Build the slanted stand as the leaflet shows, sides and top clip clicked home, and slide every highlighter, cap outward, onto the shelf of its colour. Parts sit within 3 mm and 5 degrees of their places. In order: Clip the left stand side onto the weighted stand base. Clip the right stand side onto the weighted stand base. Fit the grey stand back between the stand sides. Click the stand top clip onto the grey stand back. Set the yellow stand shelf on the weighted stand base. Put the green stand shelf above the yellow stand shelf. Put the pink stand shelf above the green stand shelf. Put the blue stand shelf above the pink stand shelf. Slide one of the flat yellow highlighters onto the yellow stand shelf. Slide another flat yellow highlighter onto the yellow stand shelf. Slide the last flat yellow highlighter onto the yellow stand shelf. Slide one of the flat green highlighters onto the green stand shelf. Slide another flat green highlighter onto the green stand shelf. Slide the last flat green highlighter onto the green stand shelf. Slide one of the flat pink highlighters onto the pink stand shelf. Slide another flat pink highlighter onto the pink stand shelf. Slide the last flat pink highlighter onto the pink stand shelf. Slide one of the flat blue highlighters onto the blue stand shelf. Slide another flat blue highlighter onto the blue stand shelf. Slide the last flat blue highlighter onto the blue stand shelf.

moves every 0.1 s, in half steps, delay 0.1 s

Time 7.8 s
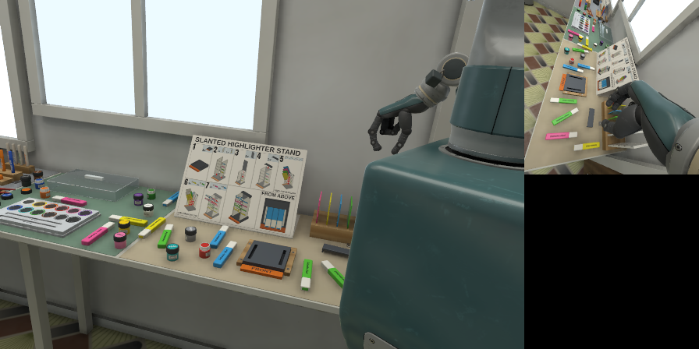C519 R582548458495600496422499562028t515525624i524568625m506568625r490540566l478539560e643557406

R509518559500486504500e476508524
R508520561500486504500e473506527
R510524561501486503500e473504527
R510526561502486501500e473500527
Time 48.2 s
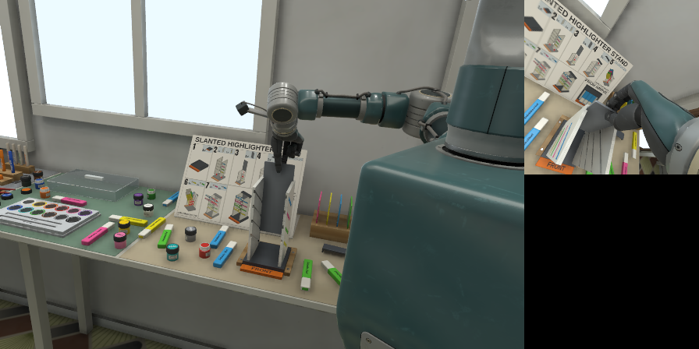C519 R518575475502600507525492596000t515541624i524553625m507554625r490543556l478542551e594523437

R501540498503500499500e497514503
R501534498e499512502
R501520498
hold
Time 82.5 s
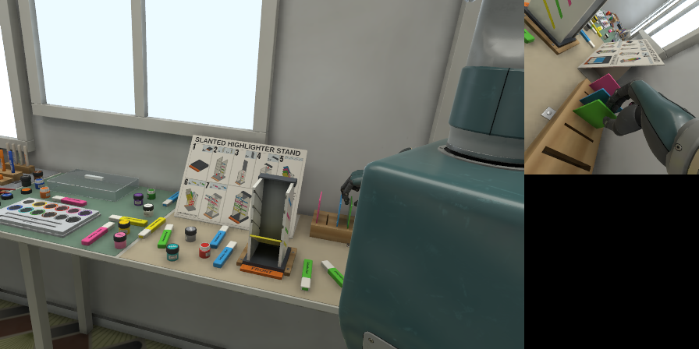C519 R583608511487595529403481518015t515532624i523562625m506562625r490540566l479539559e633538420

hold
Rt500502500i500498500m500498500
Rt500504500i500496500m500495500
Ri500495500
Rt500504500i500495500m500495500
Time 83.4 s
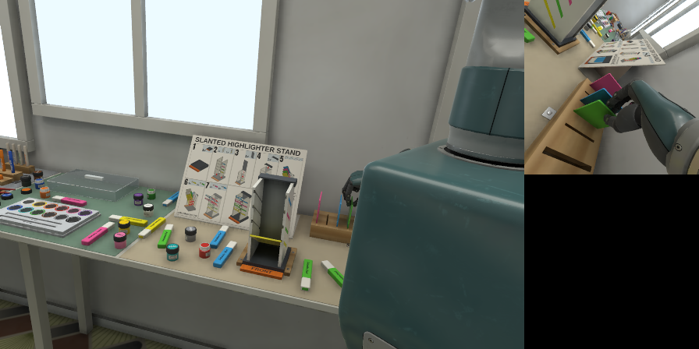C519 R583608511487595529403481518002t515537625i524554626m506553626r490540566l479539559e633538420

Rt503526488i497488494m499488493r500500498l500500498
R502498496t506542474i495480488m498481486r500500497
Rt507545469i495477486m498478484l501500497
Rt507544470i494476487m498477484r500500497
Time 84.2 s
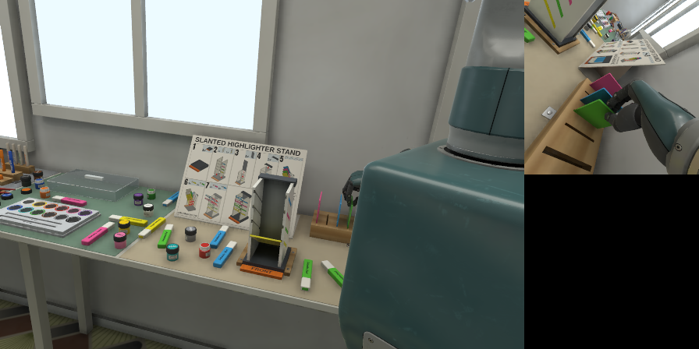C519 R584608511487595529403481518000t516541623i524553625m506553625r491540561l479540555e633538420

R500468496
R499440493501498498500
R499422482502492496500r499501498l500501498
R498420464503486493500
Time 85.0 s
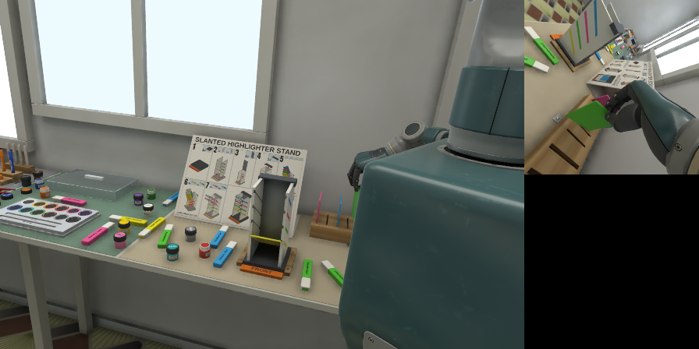C519 R581588491493594532400495493000t515541623i524553625m507553625r490541557l478541551e646539407

R458500378505466478500e529504460
R454502378505466478500
R446500381507466479500
R440502383507468479500
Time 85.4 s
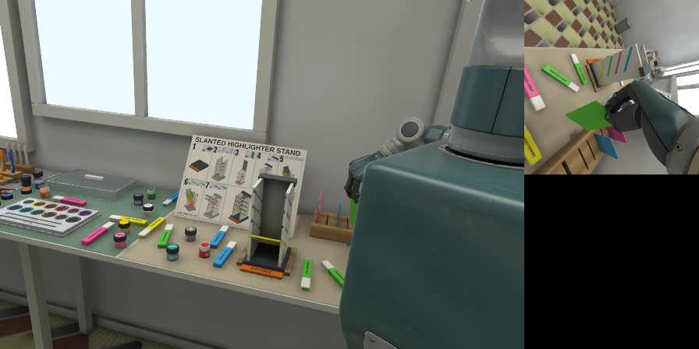C519 R572587465499593537406511469000t515541623i524553625m507553625r490542556l478542551e651539400

R434500387508468477500
R430500392510468478500e487498520
R424498396510468478500
R420496400510466478500
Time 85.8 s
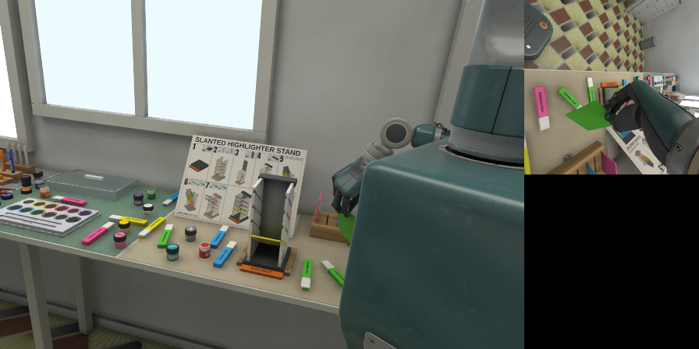C519 R557587442504589545419529450000t515541623i524553625m507553625r490542556l478542551e648537404

R413494406512466479500
R408492413514464478500
R400490420514462478500
R393488430516462479500
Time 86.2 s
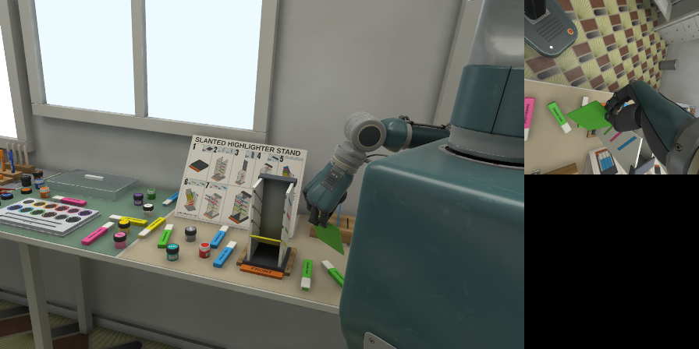C519 R538585424505583555441547434000t515541623i524553625m507553625r490542556l478542551e627534425

R388486446519458478500e329470583
R387484463519456478500
R395488495521456479500t508542472r500501500
R410498521517458481500
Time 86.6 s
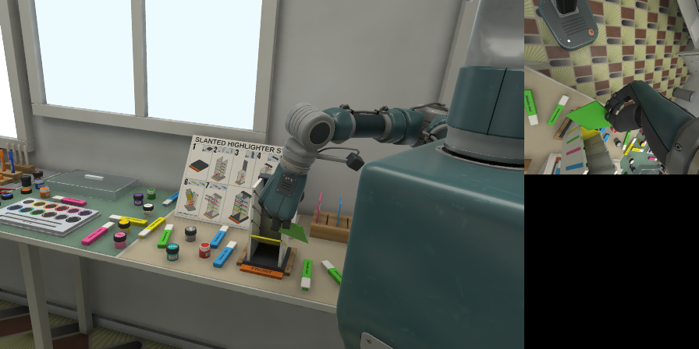C519 R514583418499574567473564428000t516541623i524553625m507553625r490543556l478542551e591528439

R447508535513468486500
R479514537508480493500
R498510523
R501504507503498499500
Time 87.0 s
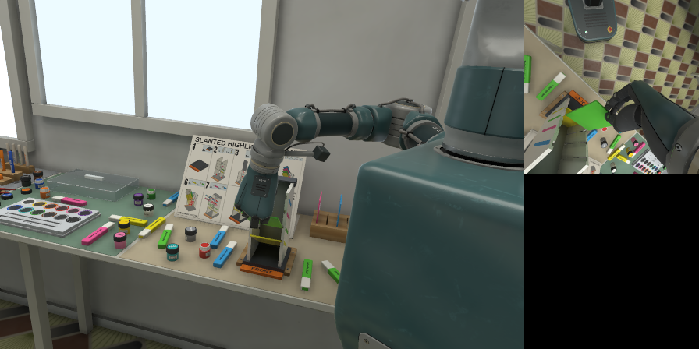C519 R507585426493570571489570429000t516541623i524553625m507553625r490543556l478542551e584529439

R499500497
hold
R499498497
hold
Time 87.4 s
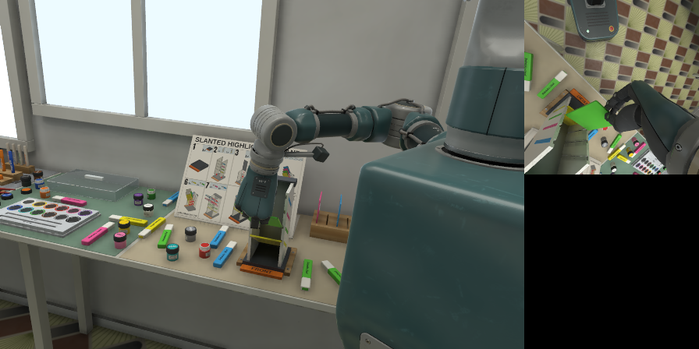C519 R506585426493570571489571430000t516541623i524553625m507553625r490543556l478542551e583529439

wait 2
R501500498
R500502500501502498500
R501506503
R503508508
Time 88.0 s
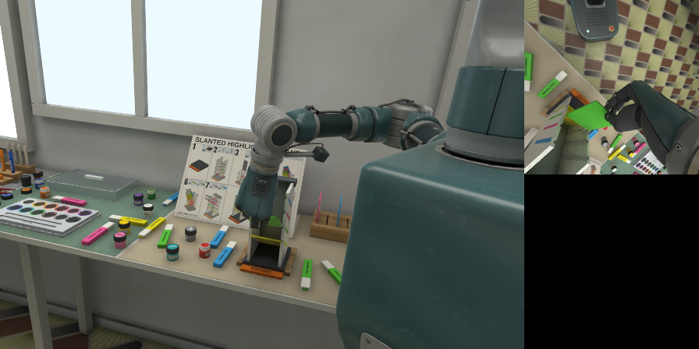C519 R506585426494570571489571430000t516541623i524553625m507553625r490543556l478542551e583529439

R504508511
R505506509
R503504503
hold
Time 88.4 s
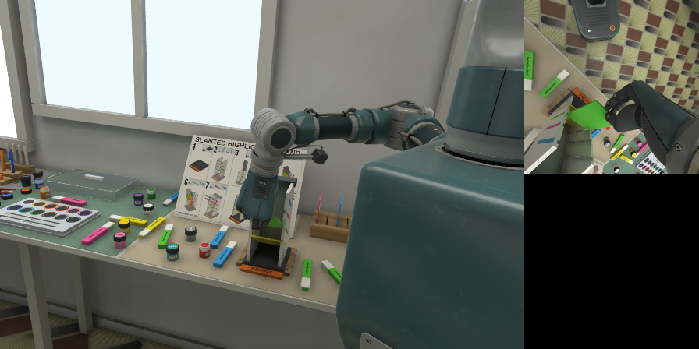C519 R507587428494570571489571430000t516541623i524553625m507553625r490543556l478542551e585530439

hold
hold
R504514520
R512530542
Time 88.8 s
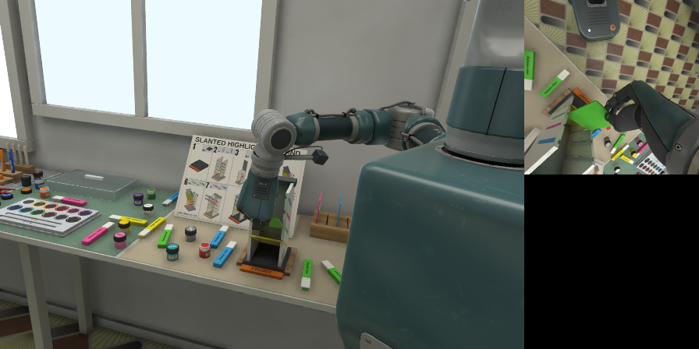C519 R507589430494570572489571430000t516541623i524553625m507553625r490543556l478542551e586531439

R515540555e528510497
R515540555
R513536550
R513532543i493475485m497475483
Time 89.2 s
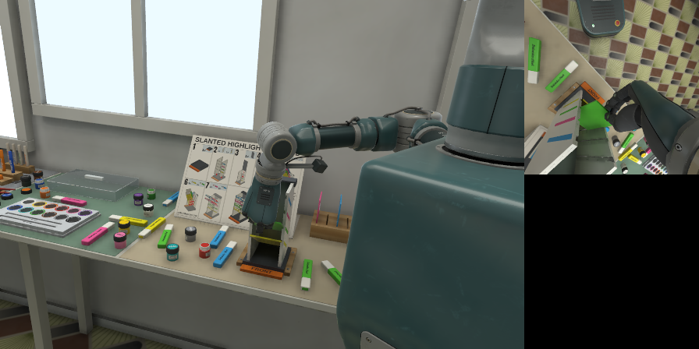C519 R511597442494570571489571430000t516541623i524553625m507553625r490543556l478542551e591533439

R510526537
R508520530
R506510516
R503502503
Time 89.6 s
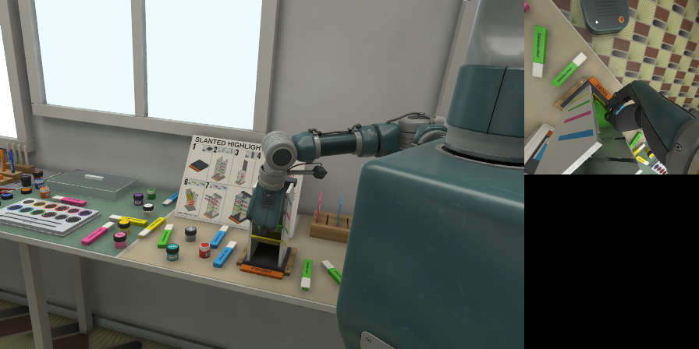C519 R512602449494570571490571430000t516541623i524553625m506553625r490543556l478542551e594535439

hold
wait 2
R499498497500502500500t506533482i495480490m498481488
Rt502512495i498493497m499493496
Rt500499500i500501500m500501500
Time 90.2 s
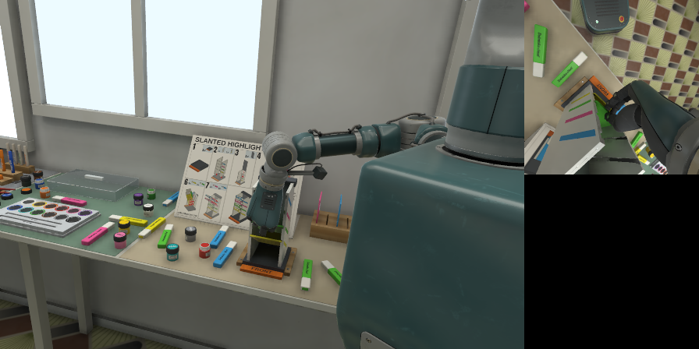C519 R512602449495570571489571430000t516540623i523553625m506553625r490543556l478542551e593535439

Rt500499500i501501500m500501500
Rt500498500i500501500m500501500
Rt500498500i500502500m500501500
Rt500495500i500505499m500506499r500499501l500499501
Rt500492500i500508499m500509499r500500503
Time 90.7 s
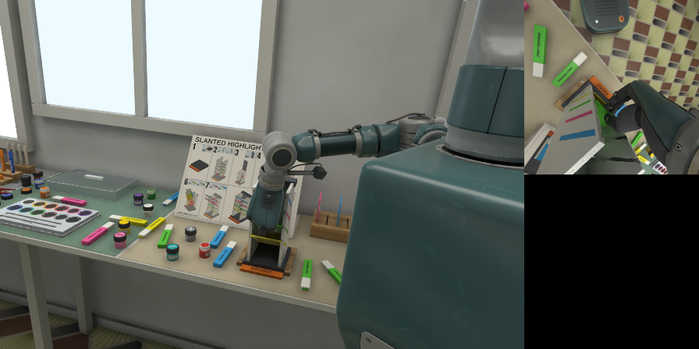C519 R512602449495570571489571430004t515537623i524556626m506556626r490543556l478542551e593535439

Rt500494501i500506500m500507500r500499505l500499504
Rr500499503l501497505
R499496493i500502501r500498507l501498508
R495482472t500506499i499498499m500497499r500498505l501499505
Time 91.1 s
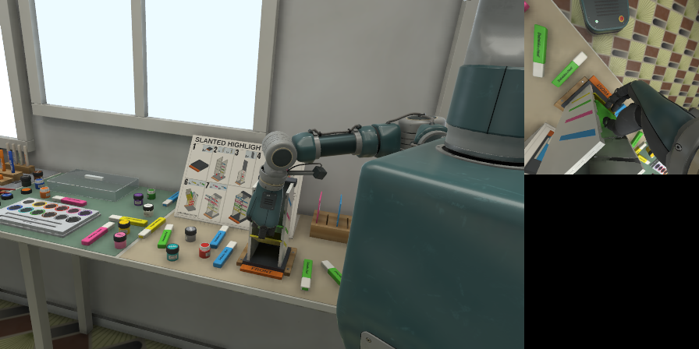C519 R512602449495570571489571430018t515531624i524563625m506564625r490542560l478539555e593535439

R497468448499502502500t500501500i500499500m500498500r500500502l500500502
R530470437495514511500m500499500r500500502l500500501
R574482443489526519500l500500501
R609494472486534527500
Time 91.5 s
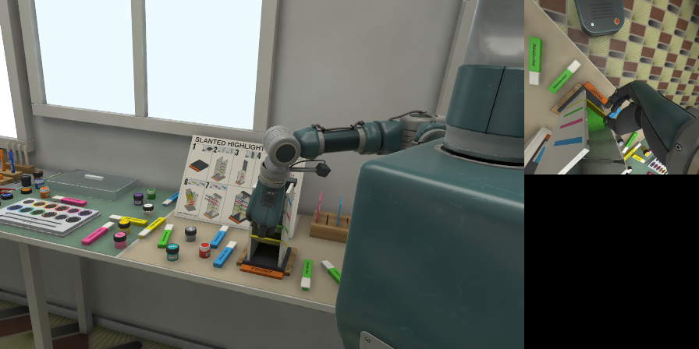C519 R514597441495571571484569430014t515533624i524562625m506562625r490541564l478539559e596534438

R621502504484540530500
R613502542483546532500
R596500574483550532500
R574494599486552531500
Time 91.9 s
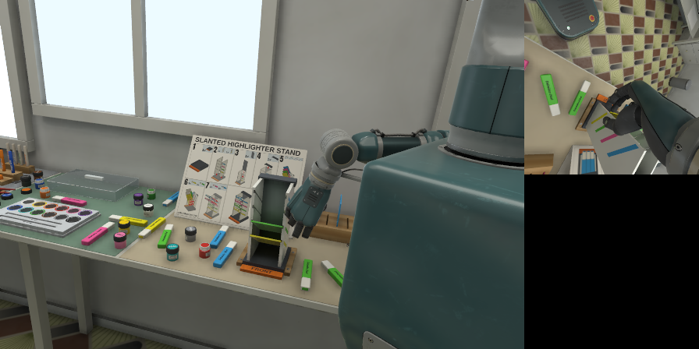C519 R541597443499579561445551434016t515532624i524562625m506562625r490541566l478539560e634536420

R558490611487552529500
R543486620486550527500
R532484624487548525500
R522482626488548521500
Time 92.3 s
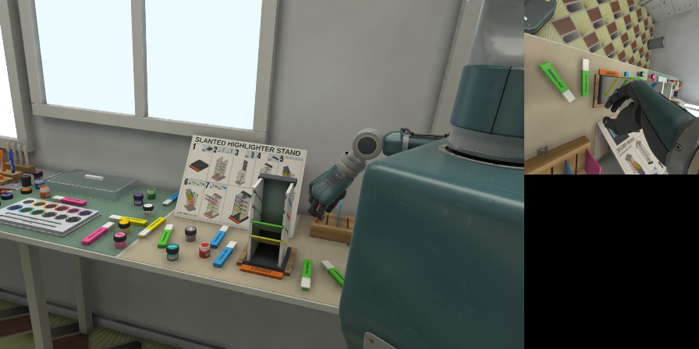C519 R552595468504586551415530457016t515532624i524562625m506562625r490541566l478539560e639535415

R516480626487548520500
R512482626485548519500
R512484626485548519500
R510494619485550519500
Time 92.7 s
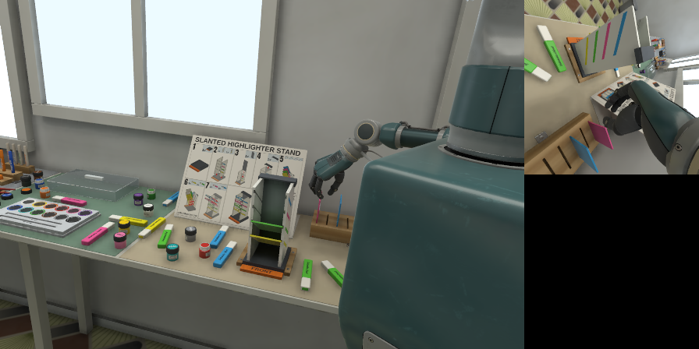C519 R556592496507592539401513489016t515532624i524562625m506562625r490541566l478539560e629536423

R510504605483548519500
R507518573487536514500
R504530539494524508500
R502522514498512504500e482496512
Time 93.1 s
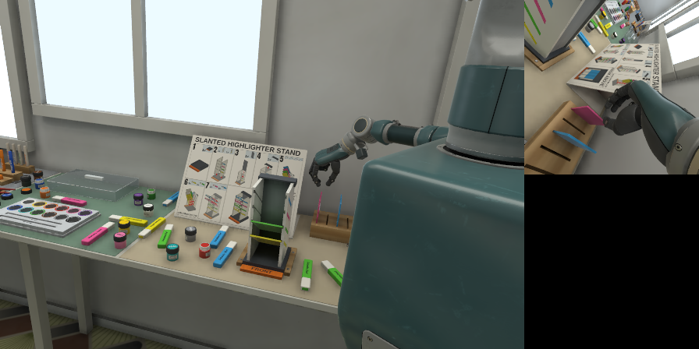C519 R558595515506596526402501519016t515532624i524562625m506562625r490541566l478539560e619538430

R500508500499504502500e490490507
R497498497
hold
hold
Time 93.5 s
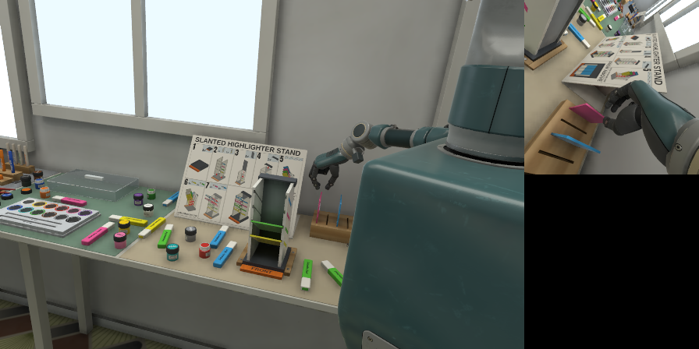C519 R558597517506597525403500522016t515532624i524562625m506562625r490541566l478539560e618537430

hold
R499516497
R497532497
R499538497500502500500
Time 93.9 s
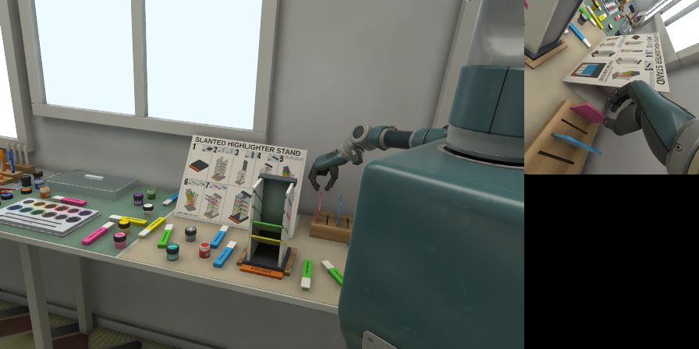C519 R558601517506597525402500522016t515532624i524562625m506562625r490541566l478539560e617538431

R499532497
R499528497
R500526496
R500516496
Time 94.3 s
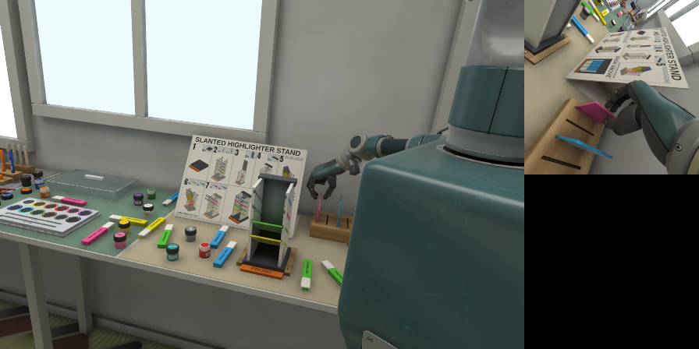C519 R558608517506597525403500523016t515532624i524562625m506562625r490541566l478539560e616540431

hold
hold
Rt500502500i500497500m500497500
Rt500505500i500495500m500495500
Ri500495500m500495500
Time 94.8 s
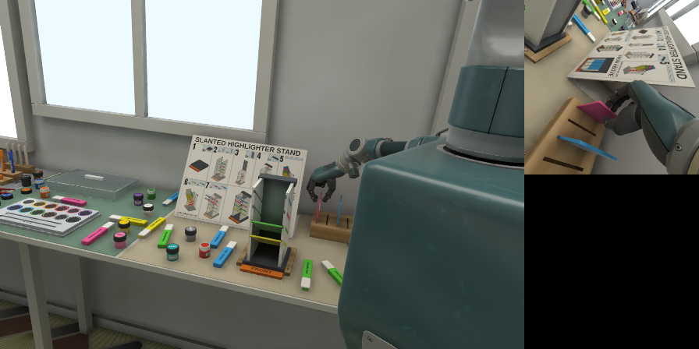C519 R558609517506597525403500523012t515533624i524560626m506560625r490541566l478539560e616540431

Rt500504500i500494500m500495500
Rt500504500i500494500m500495500
Rt500504500i500494500m500495500
Rt500504500i499495500m500495500
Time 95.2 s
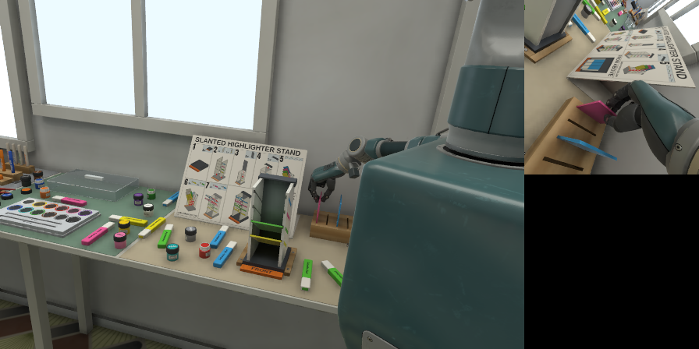C519 R558609517506597525403500523002t515537625i524554626m506554626r490541566l478539560e616540431

Rt502518493i497491496m499492496r500500499l501500499
Rt505535481i495483491m498484490r500500497l501500497
Rt508547467i494476485m498478484
Rt508545469r500500497
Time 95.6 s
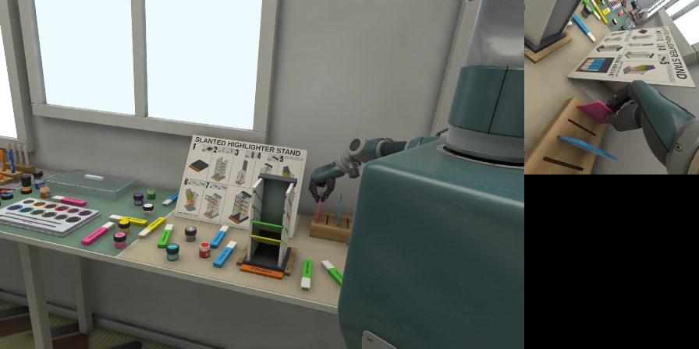C519 R558609517506597525403500523000t515540624i524553625m507553625r490541564l479539558e616540431

Rt507545469i493475486m497477484r500500497l501500497
hold
Rr500500497
Ri493474486r500500497l500500498
hold
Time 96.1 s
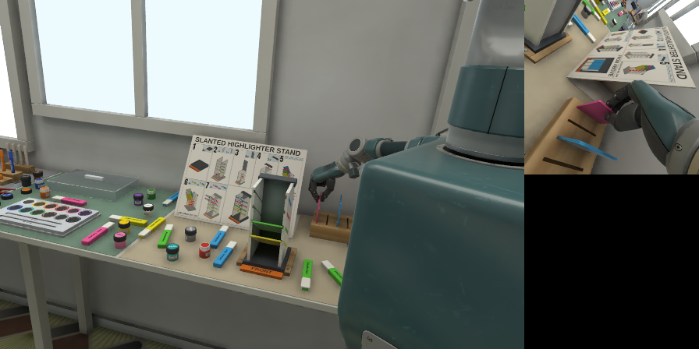C519 R558609517506597525403500523000t515541624i524553625m506553625r491540560l480539555e616540431

Rr500501497l500501498
R502480496
R502450496
R495422487503498497500r499501499l500501499
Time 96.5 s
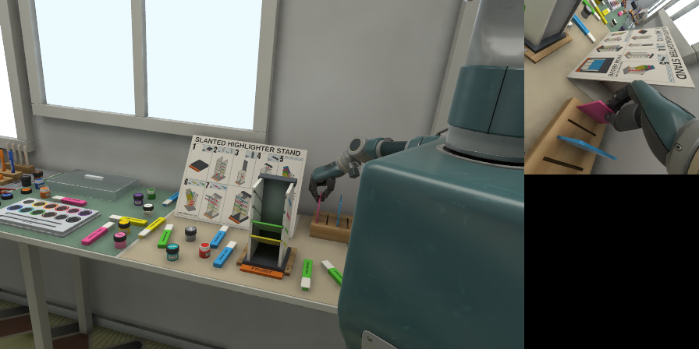C519 R558606517506597525403500523000t515540624i524552626m506553625r491541557l479540552e617539431

R489410471504492491500
R478412446507486485500
R463422416510482478500r500501499l500501499
R456432393511478474500
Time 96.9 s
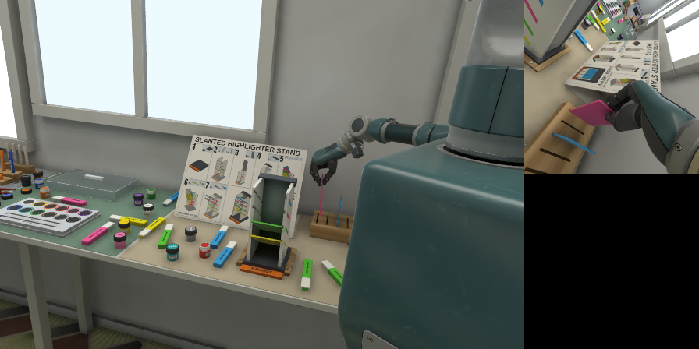C519 R556590512510595528402505518000t515541624i524553626m506553625r490542557l479541552e622535428

R456438382512474473500
R459442381515472472500
R462444380515468472500
R463444378515464472500
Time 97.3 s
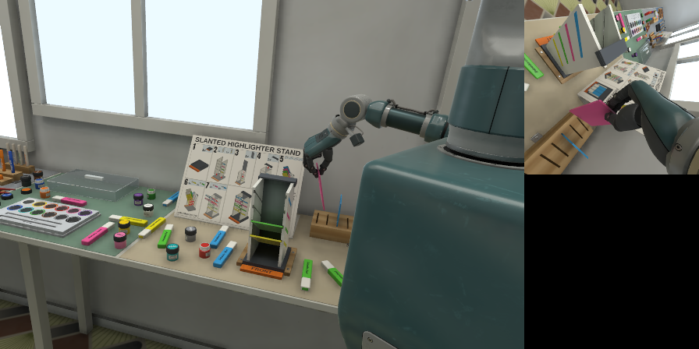C519 R547575486523587544403526499000t515541624i524553626m506553625r490542556l478541551e628533424

R463444378515462472500e491484505
R463444378516460470500e483478510
R461446377516456470500
R459452376516452470500
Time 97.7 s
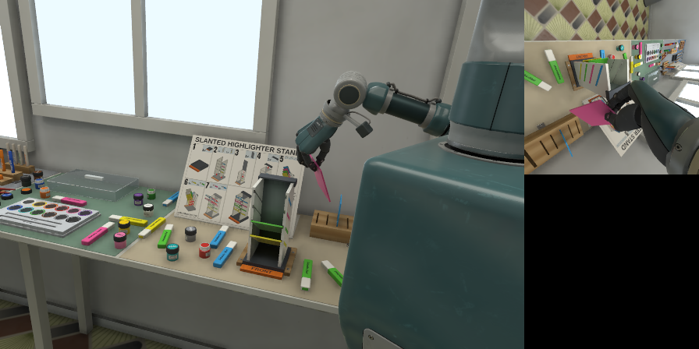C519 R539562461525575561415547477000t515541624i524553626m506553625r490542556l478541551e624529427

R453458376514448469500
R445470377510444467500
R437484382508442467500e407450533
R427508395506444468500e388454529
